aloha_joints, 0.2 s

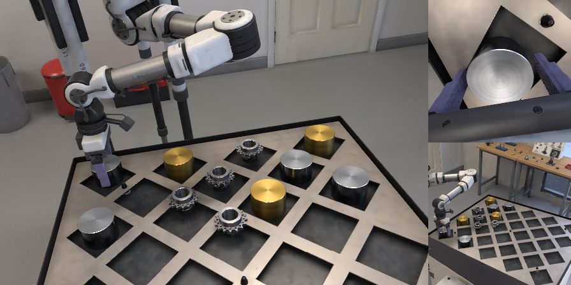R joints -23 98 97 140 97 80 -3, 479 -239 17, 11 -5 -99, 90 -41 12, 91. Torso joints 679. Base. Camera 1230 -342 676, -66 37 -65, 55 83 -8
[-0.395, 1.708, 1.690, 2.443, 1.698, 1.392, -0.060, 0.82, 0.679, 0.000, 0.000, 0.000]

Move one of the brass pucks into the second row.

[-0.395, 1.708, 1.690, 2.442, 1.697, 1.392, -0.059, 0.82, 0.679, 0.000, 0.000, 0.000]
